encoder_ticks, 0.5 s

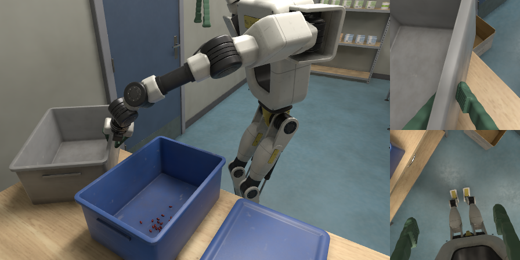R joints 163 -2 -103 92 -70 60 -173, 354 33 541, 0 0 -100, 0 -100 0, 124. L joints 100 20 -130 43 -16 43 -128, 763 219 120, 24 -56 -79, -96 -1 -29, 5. Torso joints 571. Camera 663 1147 680, -21 -84 -49, -97 24 1
3898,2021,873,3089,1247,2726,84,124,3186,2280,567,2535,1870,2532,587,5,571

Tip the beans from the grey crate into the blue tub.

3903,2020,873,3087,1245,2729,83,124,3170,2298,566,2555,1929,2501,600,0,569
